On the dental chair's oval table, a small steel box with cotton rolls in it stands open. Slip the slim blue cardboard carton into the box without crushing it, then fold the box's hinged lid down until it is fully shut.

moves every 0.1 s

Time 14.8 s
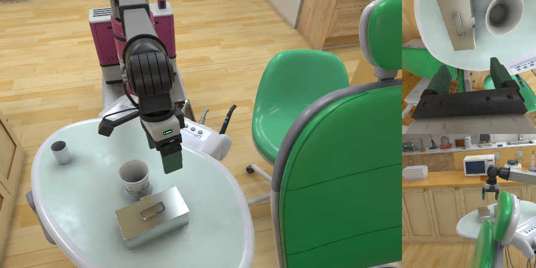C545 R483630356507599486454515588080e474588386

hold
hold
hold
hold
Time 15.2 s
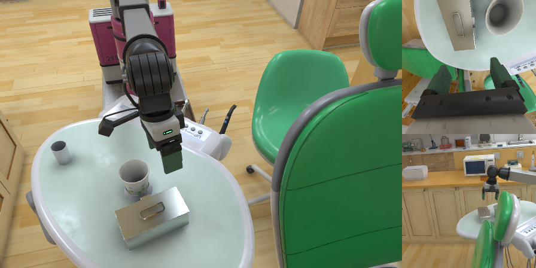C545 R483630356507599486454515588080e474588386

done
